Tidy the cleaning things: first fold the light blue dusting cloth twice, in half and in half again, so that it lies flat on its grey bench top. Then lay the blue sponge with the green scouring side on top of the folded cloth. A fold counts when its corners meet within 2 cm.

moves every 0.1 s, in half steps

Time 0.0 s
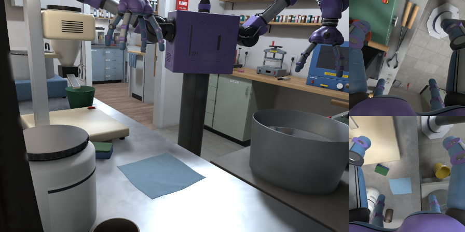C518 R462514513500600500597500477195t500390679i609500679m500609679r391500679 L662528546500600500404500473195t500610679i610500679m500390679r390500679

hold
Ri503500499r497500499
Ri513500494r487500494
Ri523500489r477500489
Ri526500486r474500486
Ri522500486r478500486
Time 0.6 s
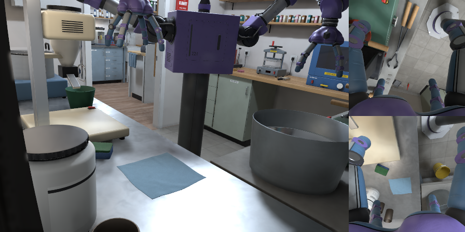C518 R462514513500600500597500477195t500390679i634500667m500609679r366500667 L662528546500600500404500473195t500610679i610500679m500390679r390500679

Ri515500488r485500488
hold
hold
R506498504500500498500t500501500m500499500
R535486518505498486500t500512500m500488500
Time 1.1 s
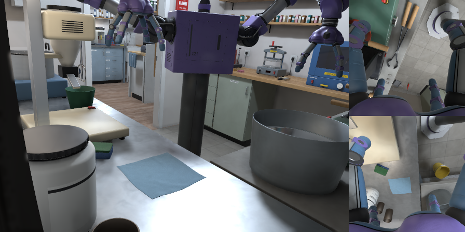C518 R463514514502600500597498477195t500391679i645500658m500608679r355500657 L662528546500600500404500473195t500610679i610500679m500390679r390500679

R568474532509496473500
R586468525508494467500t500511500m500489500
R591468509504492464500t500506499m500490499
R591472485498488462500t500505500m500489500
R592478469494486462500t500505500m500489500
